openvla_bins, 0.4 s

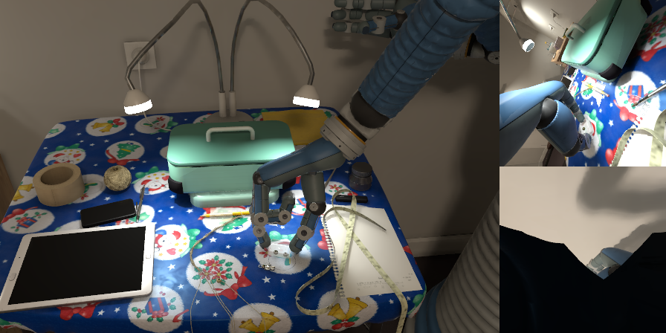R 237 -340 1056, -99 5 -12, -13 -52 84, 154, tips 26 -17 196, 37 167 199, 7 168 200, -22 168 194. L 63 144 924, -9 99 13, 97 12 -19, 17, tips 27 -46 196, 28 -108 198, 11 -69 114, -18 -65 102. Camera 674, -1 -82 -57

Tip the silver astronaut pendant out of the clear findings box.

128 128 127 128 128 128 255 128 128 128 128 128 128 128 128 128 128 128 128 127 128 124 178 134 118 61 127 147 131 126 113 131 128 128 132 128 128 132
